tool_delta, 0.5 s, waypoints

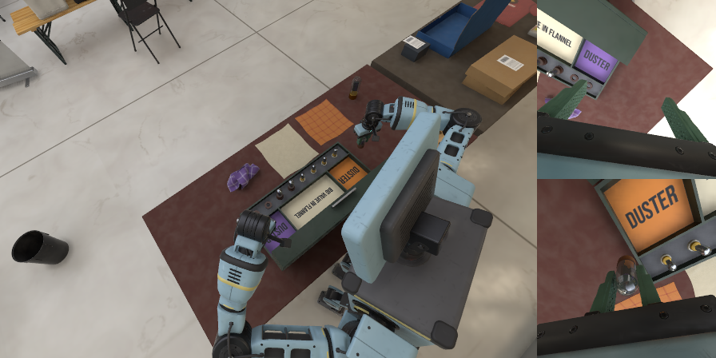R 365 1052 719, 1 100 0, -94 1 -35, 29. L -93 835 185, 0 100 0, -54 0 -84, 110. Base. Camera 2036, -8 89 45, 100 9 0

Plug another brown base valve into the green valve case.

R530682500499500479495 L500500500 B500500500
